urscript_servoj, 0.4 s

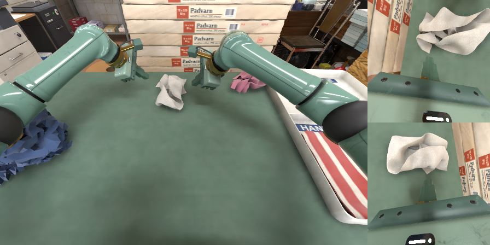R joints 91 22 -66 78 87 -77 -24, 708 -43 897, 47 42 -77, 85 0 52, 0. L joints 90 29 -60 68 97 -78 -44, 747 153 901, 47 -43 -77, -85 0 -52, 0. Torso joints 185. Base. Head 0 48. Camera 217 0 1215, 67 0 -74, 0 -100 0
servoj([1.5883, 0.3815, -1.1564, 1.3656, 1.5253, -1.3473, -0.4137]) # right
rq_move(255) # right
servoj([1.5741, 0.5044, -1.0419, 1.1864, 1.6911, -1.3556, -0.7632]) # left
rq_move(255) # left
set_torso([0.185])
set_base([0.000, 0.000, 0.0000])
set_head([0.0011, 0.8364])

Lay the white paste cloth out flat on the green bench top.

servoj([1.5627, 0.2580, -1.1578, 1.1572, 1.4613, -1.2505, -0.5363]) # right
servoj([1.5783, 0.3422, -1.0341, 0.9015, 1.6395, -1.2718, -0.9286]) # left
set_head([0.0000, 0.8363])
